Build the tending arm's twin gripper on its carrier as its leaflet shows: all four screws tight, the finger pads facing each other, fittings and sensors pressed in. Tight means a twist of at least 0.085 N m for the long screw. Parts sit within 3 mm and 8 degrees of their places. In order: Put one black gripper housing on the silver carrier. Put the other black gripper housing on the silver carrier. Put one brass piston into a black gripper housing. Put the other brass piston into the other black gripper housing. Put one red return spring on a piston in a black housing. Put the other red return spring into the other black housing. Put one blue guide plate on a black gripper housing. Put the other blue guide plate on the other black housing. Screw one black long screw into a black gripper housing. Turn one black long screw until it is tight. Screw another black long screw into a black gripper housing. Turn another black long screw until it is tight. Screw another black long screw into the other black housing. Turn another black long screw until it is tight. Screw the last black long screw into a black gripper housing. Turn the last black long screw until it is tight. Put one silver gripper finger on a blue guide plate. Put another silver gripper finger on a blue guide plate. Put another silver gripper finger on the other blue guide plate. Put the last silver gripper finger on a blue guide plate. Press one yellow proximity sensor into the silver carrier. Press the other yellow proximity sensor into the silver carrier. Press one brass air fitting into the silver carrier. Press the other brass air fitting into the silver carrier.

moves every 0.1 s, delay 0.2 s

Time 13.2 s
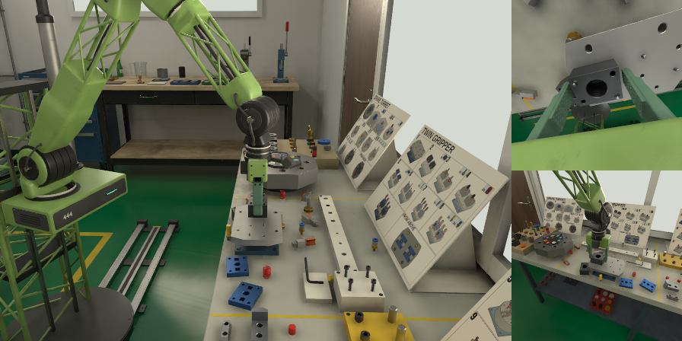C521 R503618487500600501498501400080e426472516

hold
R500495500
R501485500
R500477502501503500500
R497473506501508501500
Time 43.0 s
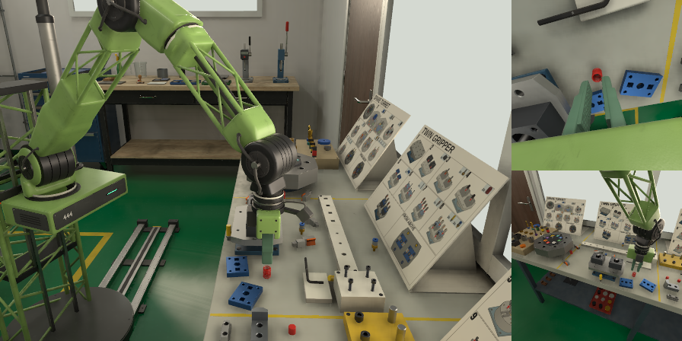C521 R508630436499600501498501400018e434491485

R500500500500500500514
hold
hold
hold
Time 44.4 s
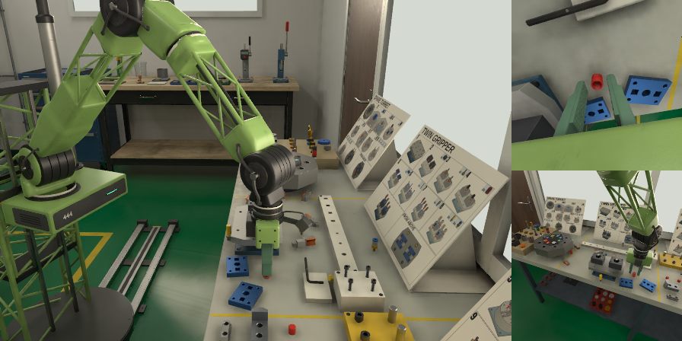C521 R508635437499600501498501400032e435494483

hold
R500500500500500500478
hold
hold
hold
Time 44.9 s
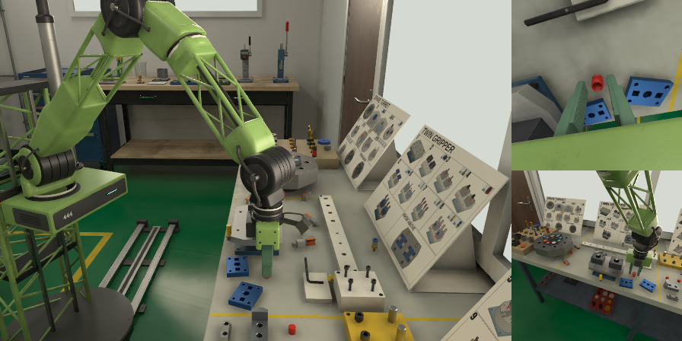C521 R508635437499600501498501400029e435494483

hold
hold
hold
hold
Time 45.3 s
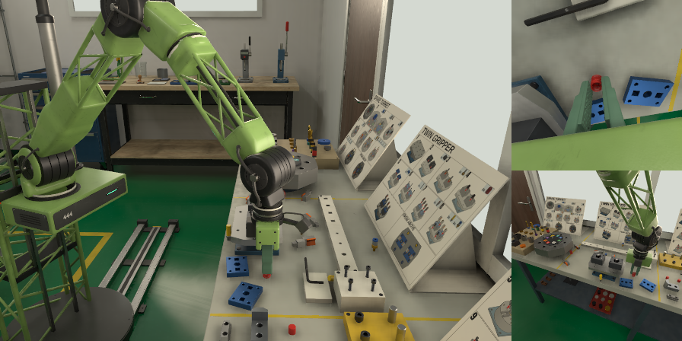C521 R508635437499600501498501400017e435494483

R500499500
R500491500
R500480500
R499465505
R498454511
R496448521
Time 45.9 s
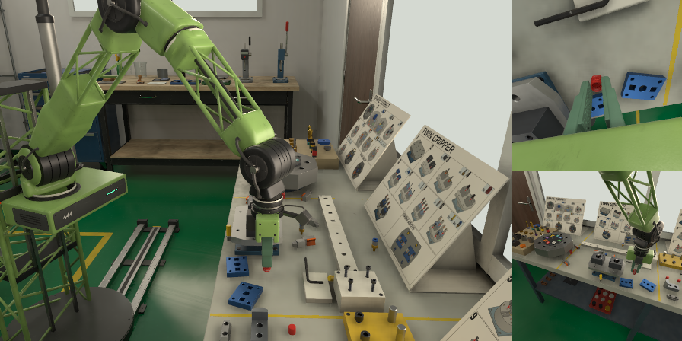C521 R508626437500600501498501400017e432489486

R494450531
R492462539
R491478543
R493496536501500501500
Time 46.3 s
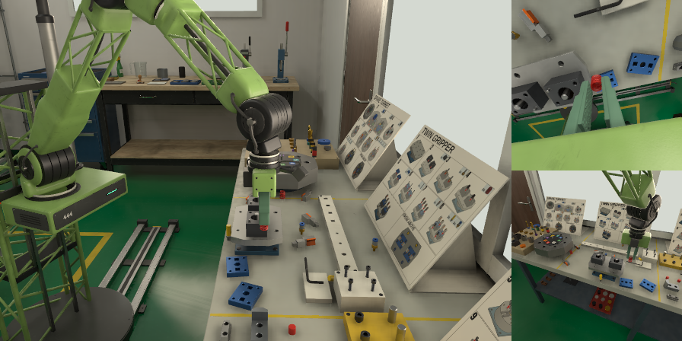C521 R505605450500600501498501400017e423476498

R495508524
R498510512
hold
hold
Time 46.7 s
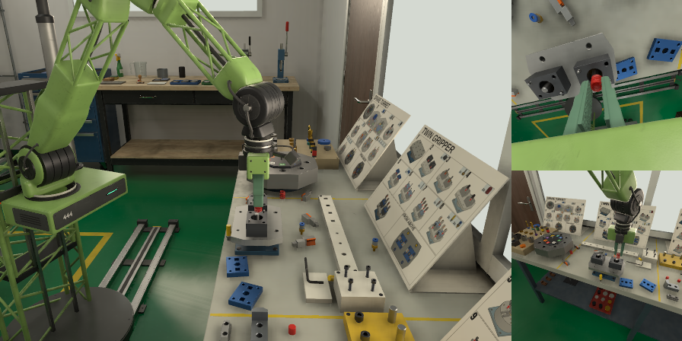C521 R503606462499600501498501400017e422472504

R500501500
R500501500
R499501500
R499502500
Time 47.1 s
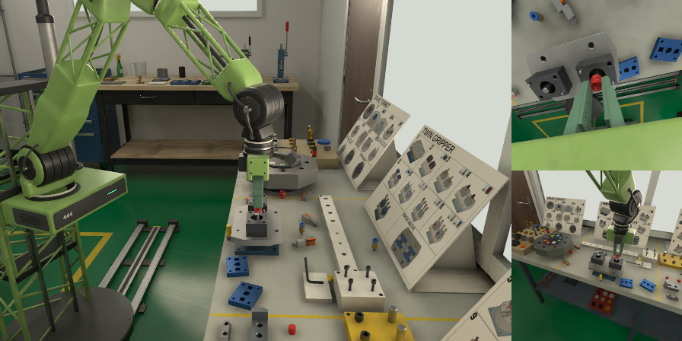C521 R503607462499600501498501400017e422472504

R499504500
R500505500
R500505500
R500506500
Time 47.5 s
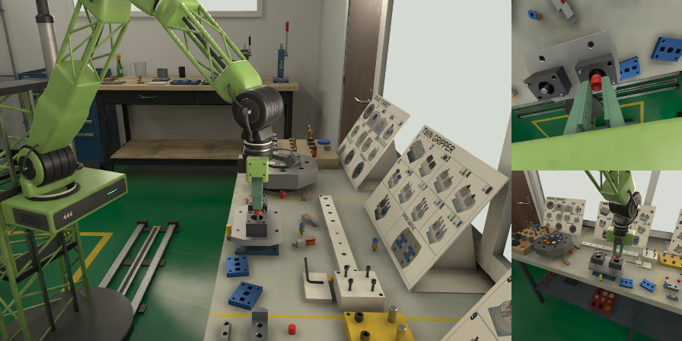C521 R503608462499600501498501400017e422473504

R500507500
R500505500
R500505501
R501506501
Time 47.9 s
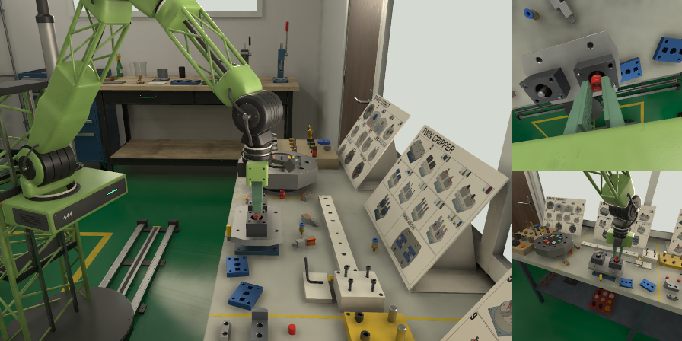C521 R502610462499600501498501400016e423474504

R501506500
R500506500
R500506500
R500505500
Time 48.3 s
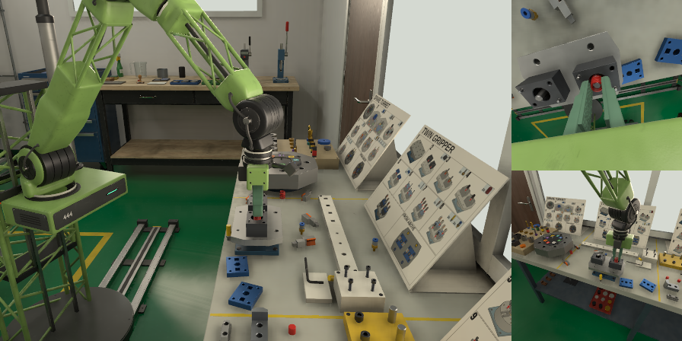C521 R503613462499600501498501400016e424475503

R500505500
hold
R500501501
hold
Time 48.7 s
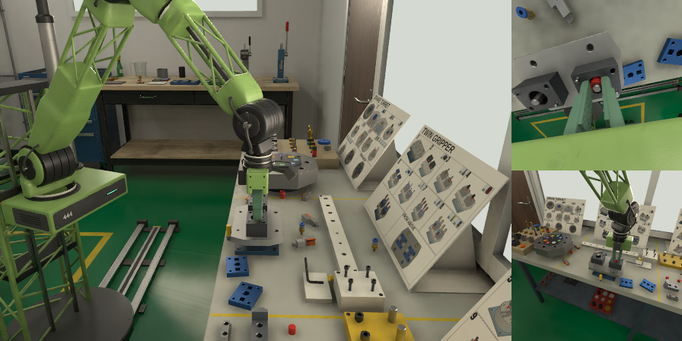C521 R503615462499600501498501400016e425475503

hold
R500501500500500501514
R500501500500500501505
hold
hold
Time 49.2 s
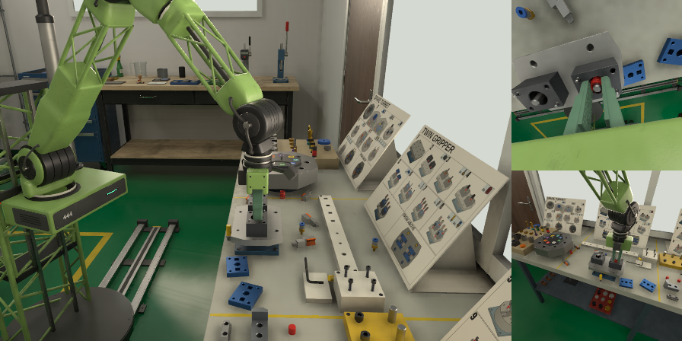C521 R503615462498600501498501400018e425476503

hold
hold
R500496501
R500487501500498500500
R502482508500492499500
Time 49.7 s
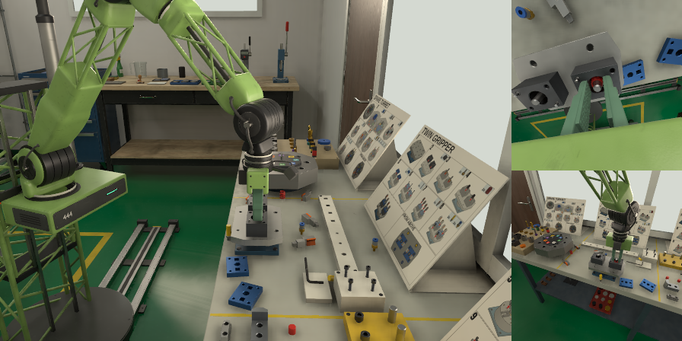C521 R503614462498600501498501400021e425475503

R505485521500482500500
R509492535500475500500
R512496544500474500500
R512498548500475500500
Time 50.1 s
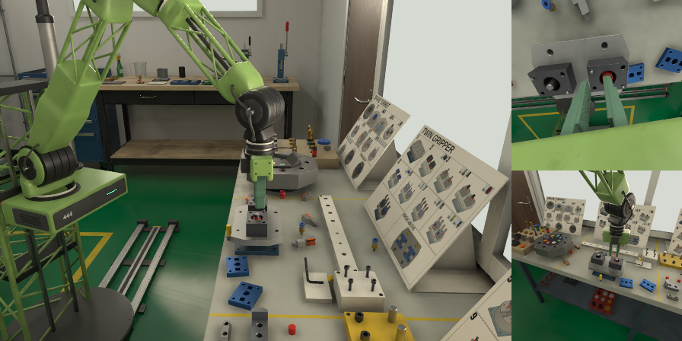C521 R505608474499600501527501404021e423472509

R513500550500475500500
R513500551501475500500
R513502552501476500500
R513505551500477500500
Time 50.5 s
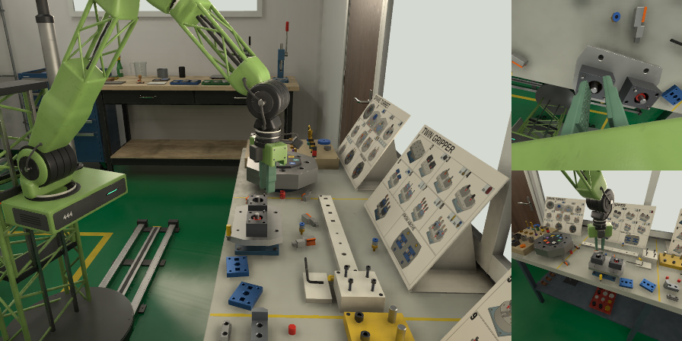C521 R511608496499600500561501421021e426470521

R514506550500476500500
R514508549500476500500
R513512548500476500500
R512516548501476500500
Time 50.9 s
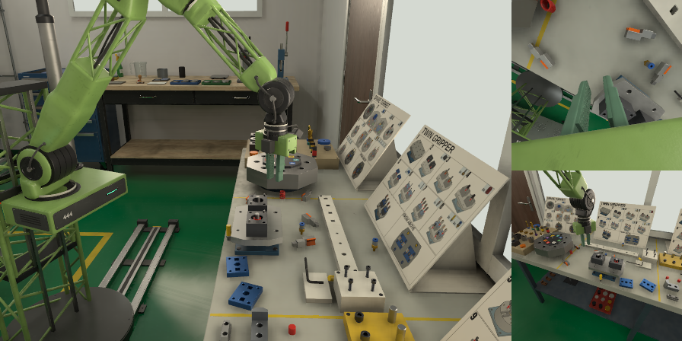C521 R516611519498600499586501448021e430471533

R512520546501476500500
R511523541500477500500
R509526533500480500500
R506526522500484500500
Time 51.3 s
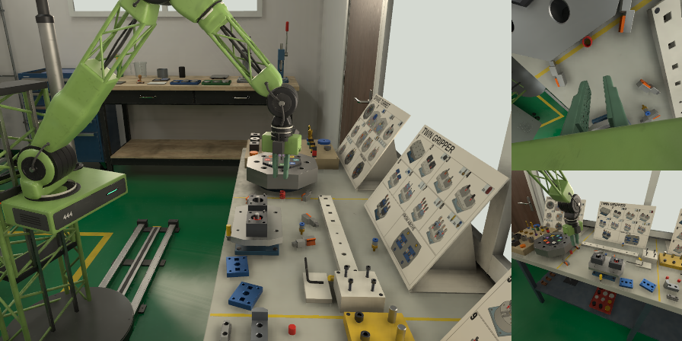C521 R521620538498600499598502482021e438476544

R503524511501488500500
R502518504501493499500
R501508501500497499500
hold
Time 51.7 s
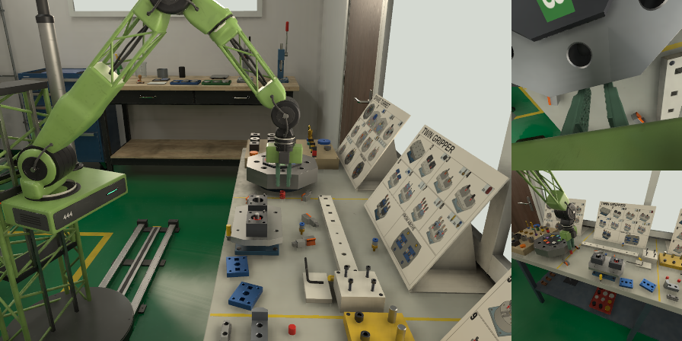C521 R522629542499600499600501497021e444481547

hold
hold
R500500500500500500511
hold
hold
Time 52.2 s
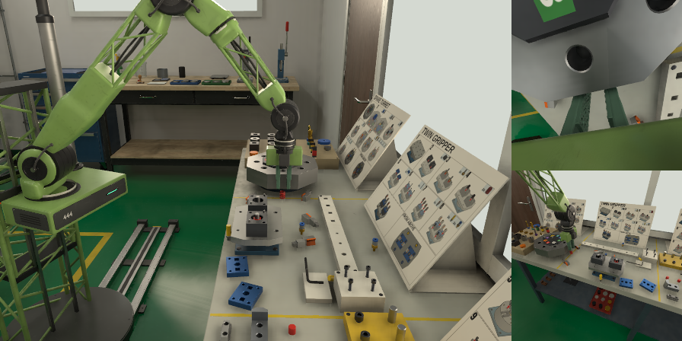C521 R522629542499600499600501498022e445481547

hold
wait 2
R499503500
R498509499501500500500
R499513499
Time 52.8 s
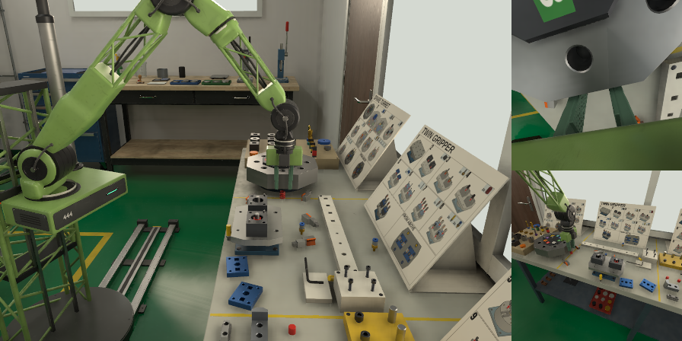C521 R522630542499600499600501498032e445481547

R500512500
R500507501
hold
hold
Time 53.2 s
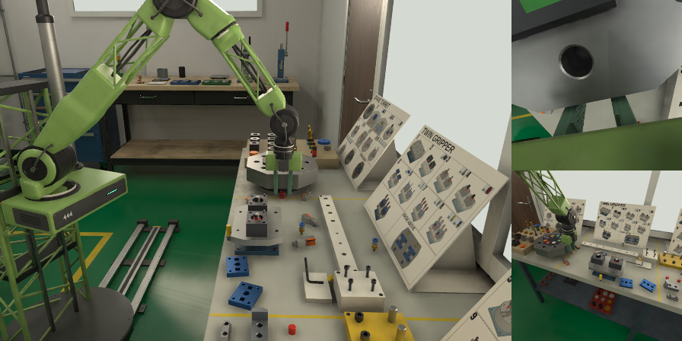C521 R521634542499600500600501498032e447484546

R500500500
hold
R500500500500500500477
hold
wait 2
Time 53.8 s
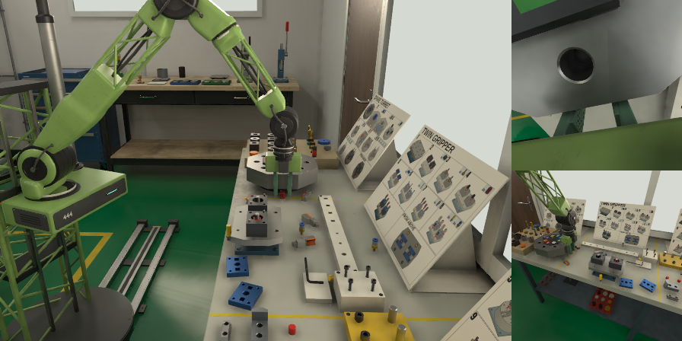C521 R521635542499600500600501498020e447484546

hold
hold
hold
hold
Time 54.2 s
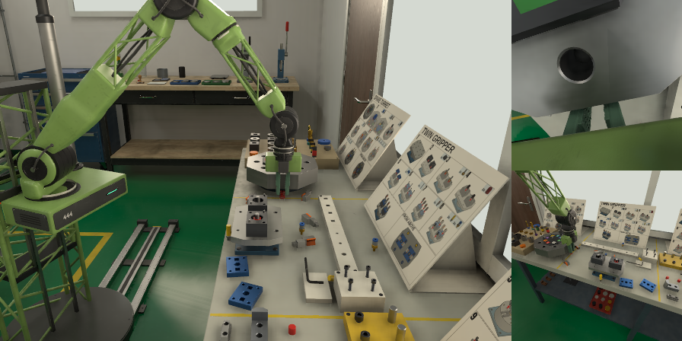C521 R521635542499600500600501498017e447484546

R500499500
R500497500
R500496499
R500497496
R500499494
R500500493
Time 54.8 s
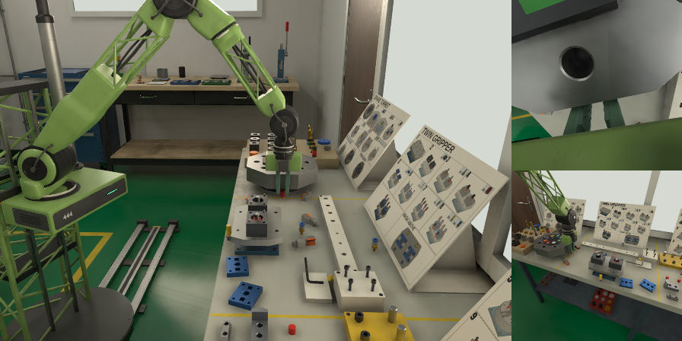C521 R521633541499600499600501498017e446483546

R500495494
R501484496
R498471494500502500500
R495463486500506500500
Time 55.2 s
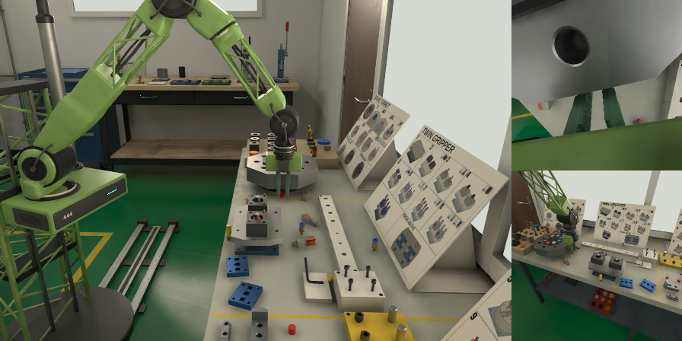C521 R521632539499600500600501498017e445481545

R490462474500509501500
R485466462500511501500
R482473453500512500500
R479478449500513500500
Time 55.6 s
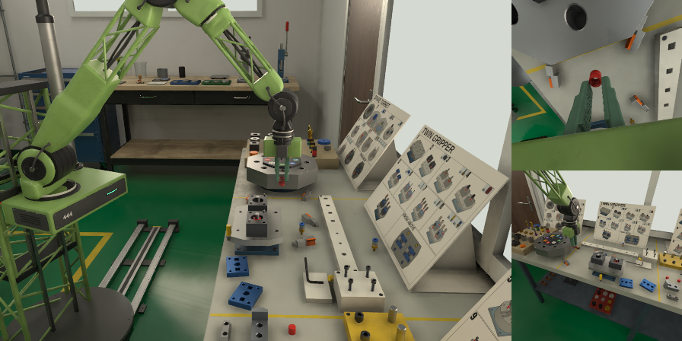C521 R518614528499600500599501485017e434473539

R478483448500513500500
R478488446499512500500
R479492448499512501500
R481496452500512501500
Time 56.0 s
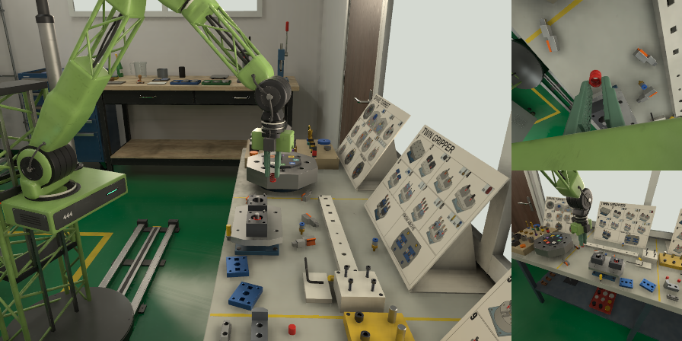C521 R508606505499600500594501466017e424468528

R485499461500511500500
R489503472499510500500
R494504483499507500500
hold
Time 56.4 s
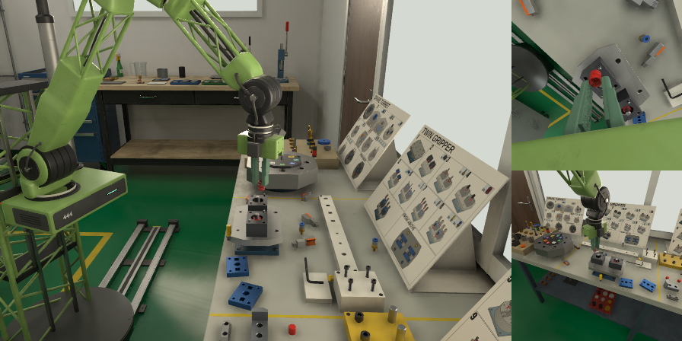C521 R502606488499600500587501451017e420467519

hold
hold
hold
R500501500
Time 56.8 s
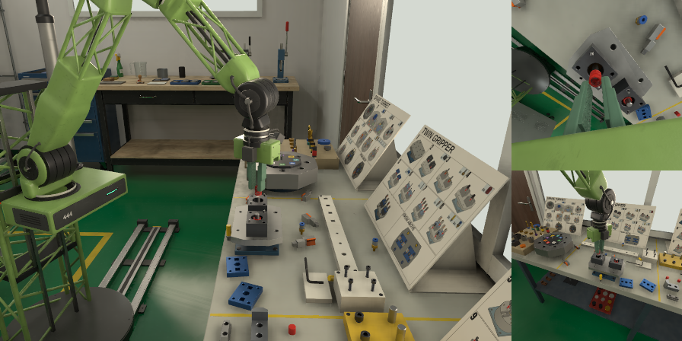C521 R501606486499600500586501449017e420467518

R500502500500500501500
R499504500
R500505500
R500505500
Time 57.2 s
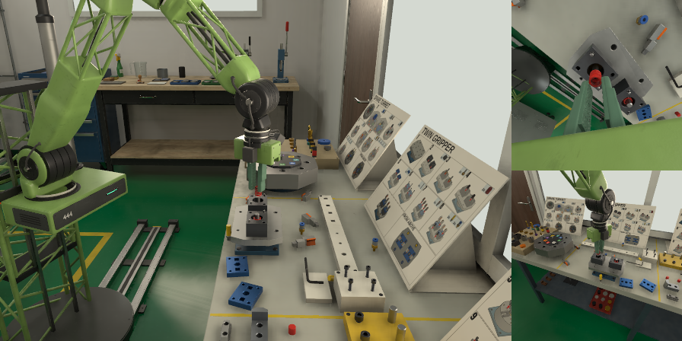C521 R501608486498600500586502449017e421468517

R500506500
R500506500
R500505500
R500505500
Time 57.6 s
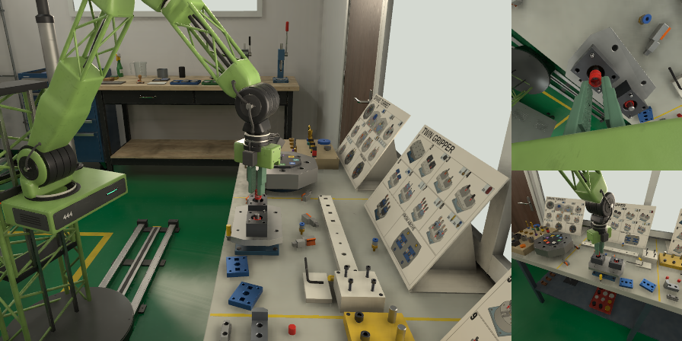C521 R501610486498600500586502449017e422469517

R501506500
R501506500
R500505500
R500505500
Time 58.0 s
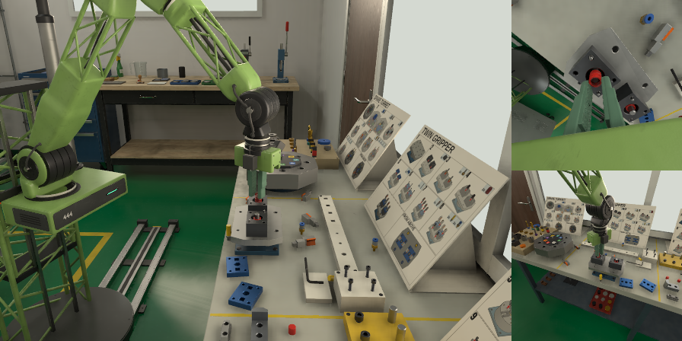C521 R501613486498600500586502449017e424470516

R500506500
R500506500
hold
hold
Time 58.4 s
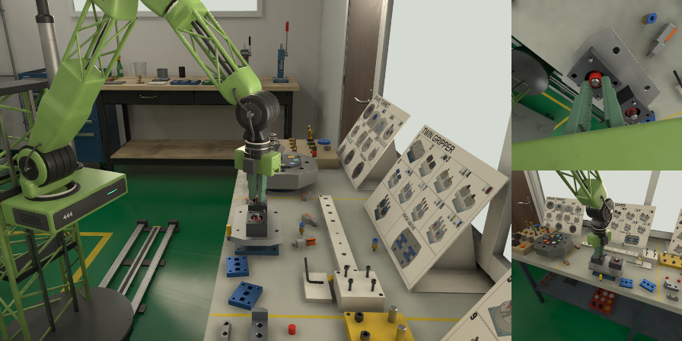C521 R501615486498600500586502449017e425471516

R500500500500500500514
R500500500501500500505
hold
hold
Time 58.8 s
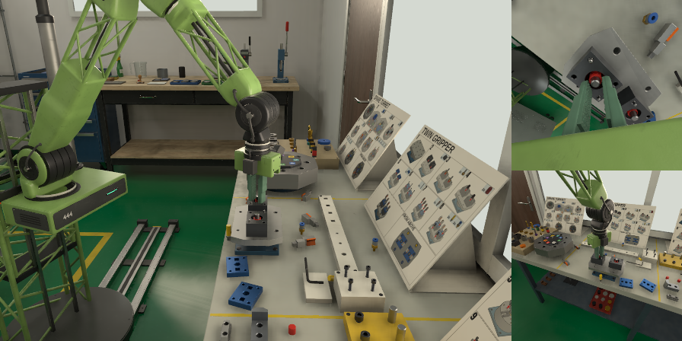C521 R501615486498600501586502449022e425471516

hold
R500495499500501500500
R500485499500503500500
R498482491500509500500
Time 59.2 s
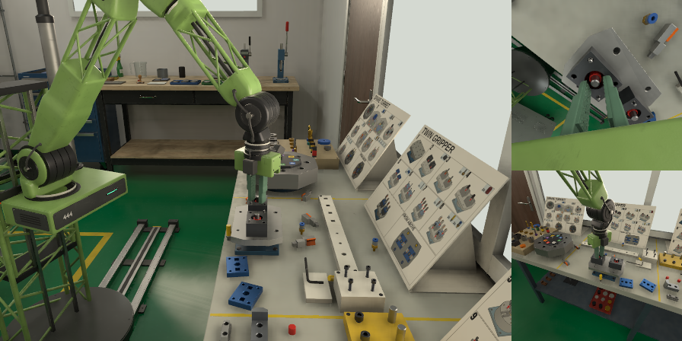C521 R501613486498600501585502448022e424471516

R497486478500519500500
R497492464500525500500
R496496456499527500500
R496499451499527500500
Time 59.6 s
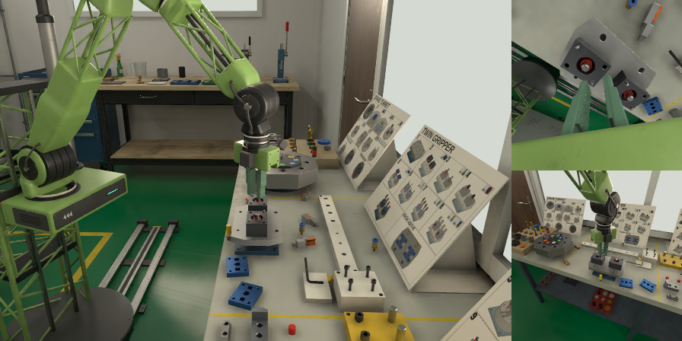C521 R500607474498600501566502425022e421469512

R496501450500526500500
R496504450500526500500
R496507450499525500500
R495510450499525500500
